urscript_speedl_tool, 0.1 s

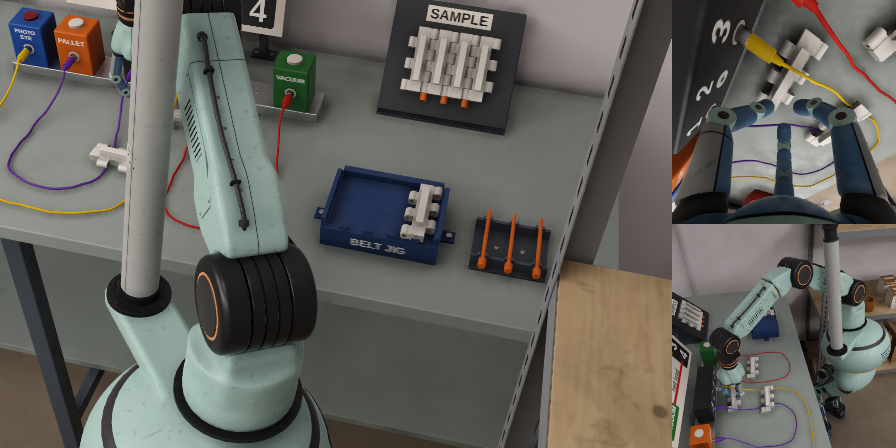R -294 980 1318, 0 100 3, -16 2 -99, 26, tips 0 -22 147, 18 11 147, -18 11 146. Base. Camera 1054, 3 70 71, 100 -4 0

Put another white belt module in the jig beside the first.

speedl(in_tool([0.007, -0.012, 0.041, 0.00, 0.00, 0.00]), a=5)
rq_move(208)
set_thumb([0.000, 0.000, 0.000])
set_index([0.000, 0.000, 0.000])
set_middle([0.000, 0.000, 0.000])
set_base([0.000, 0.000, 0.00])
